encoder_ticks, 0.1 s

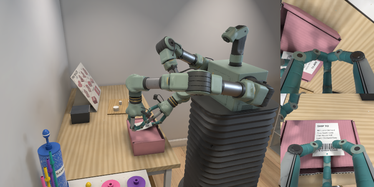R joints 121 -6 -132 124 -152 89 58, 503 -9 110, 76 -9 -64, -40 -85 -35, 27, tips 0 -22 147, 18 11 147, -19 10 147. L joints 109 13 -117 68 -91 92 78, 597 87 128, 0 0 -100, 54 84 0, 0, tips 0 7 132, 5 -2 133, -5 -2 133. Torso joints 307. Base. Camera 781 949 677, -22 -90 -38, -97 23 -1
3426,1985,548,3460,320,3057,2712,27,0,-22,147,18,11,147,-19,10,147,3287,2191,717,2817,1007,3098,2934,0,0,7,132,5,-2,133,-5,-2,133,307,0,0,2048

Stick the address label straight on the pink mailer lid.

3426,1985,548,3460,320,3057,2712,27,0,-21,147,19,11,146,-19,10,147,3271,2147,727,2805,1006,3089,2971,19,0,-10,117,-19,11,108,19,10,107,307,0,0,2048
